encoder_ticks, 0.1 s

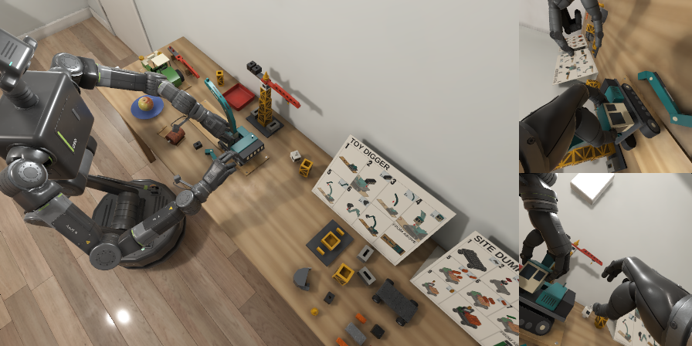R joints 41 31 -39 88 -59 13 106, 623 -67 180, 61 61 -50, 36 35 86, 54, tips 15 12 124, 24 82 126, 6 81 126, -10 40 66, -21 39 59. L joints 55 23 -49 100 26 -77 -8, 589 97 131, 40 33 -86, -65 76 -1, 49, tips 14 -14 124, 23 -77 125, 6 -77 125, -10 -43 56, -22 -42 51. Torso joints 255. Base. Camera 707 -659 1138, 2 49 -87, 100 -3 0
2510,2402,1601,3052,1381,2192,3249,54,15,12,124,24,82,126,6,81,126,-10,40,66,-21,39,59,2676,2314,1496,3180,2348,1173,1957,49,14,-14,124,23,-77,125,6,-77,125,-10,-43,56,-22,-42,51,255,0,0,2048

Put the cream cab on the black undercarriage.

2510,2402,1601,3052,1382,2192,3249,54,15,12,124,24,82,126,6,81,126,-10,40,66,-21,39,59,2671,2314,1494,3179,2344,1179,1958,34,15,-36,120,22,-66,123,6,-65,122,-10,-43,56,-22,-42,50,255,0,0,2048
